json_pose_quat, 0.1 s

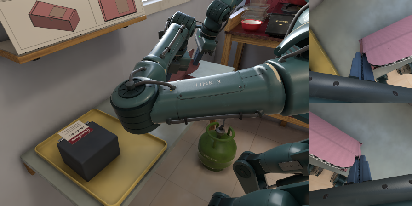R 461 -81 126, 32 0 -95, 68 -70 23, 2. L 457 135 125, 31 0 -95, -59 -78 -20, 2. Base. Camera 68 621 475, 54 -61 -58, -76 -65 -2
{"right": {"position": [0.461, -0.081, 0.126], "rotation": [0.064, 0.909, 0.384, 0.149], "gripper": 0.002}, "left": {"position": [0.457, 0.135, 0.125], "rotation": [0.054, -0.931, 0.328, -0.150], "gripper": 0.002}, "base": [0.000, 0.000, 0.000]}

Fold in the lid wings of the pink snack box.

{"right": {"position": [0.464, -0.079, 0.128], "rotation": [0.049, 0.925, 0.357, 0.120], "gripper": 0.000}, "left": {"position": [0.461, 0.134, 0.127], "rotation": [0.041, -0.943, 0.308, -0.122], "gripper": 0.000}}
